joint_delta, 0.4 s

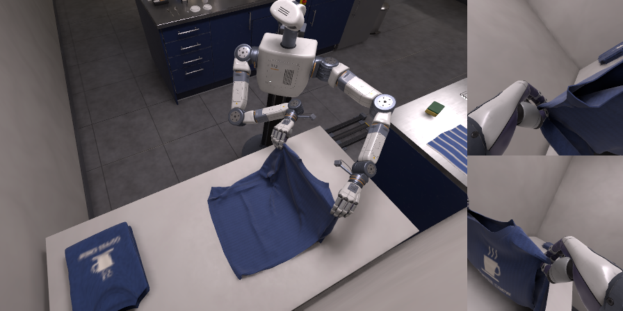R joints 49 -4 -76 109 -34 -115 82, 506 86 207, 66 -1 -75, 70 -36 62, 0, tips 16 51 119, 19 61 126, 3 56 125, -12 52 122, -27 55 109. L joints 91 54 -109 67 41 10 55, 779 351 208, 62 -24 -75, -70 27 -67, 0, tips 14 -49 120, 19 -58 126, 4 -59 125, -12 -52 122, -27 -54 109. Torso joints 679. Base. Camera 1299 75 1183, -56 -17 -81, -28 96 0

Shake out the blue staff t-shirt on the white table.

R445462458457447500525500t504522487i501478491m501492496 L439545536520503526457500t505478488i500521491m501510495r500499500l500500500 B500500500
